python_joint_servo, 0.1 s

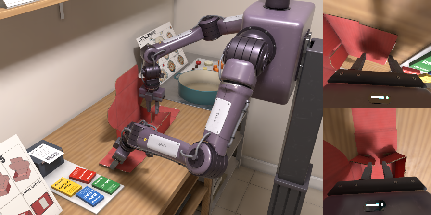R joints 73 14 -98 57 -74 -12 39, 547 -112 80, 2 -10 -99, -100 -9 -1, 29. L joints 3 35 -24 92 -28 -42 70, 520 226 31, 52 -12 -85, -9 98 -20, 67. Torso joints 909. Base. Camera -135 1123 885, 40 -78 -49, -88 -47 2
right.servo_j([1.270, 0.240, -1.717, 1.001, -1.290, -0.214, 0.685])
right.gripper.move(0.029)
left.servo_j([0.044, 0.607, -0.416, 1.610, -0.492, -0.733, 1.224])
left.gripper.move(0.067)
torso.move(0.909)
base.move(0.000, 0.000, 0.000)

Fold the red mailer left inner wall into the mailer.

right.servo_j([1.255, 0.235, -1.726, 0.979, -1.275, -0.211, 0.672])
right.gripper.move(0.032)
left.servo_j([0.011, 0.607, -0.302, 1.614, -0.634, -0.586, 1.313])
left.gripper.move(0.066)
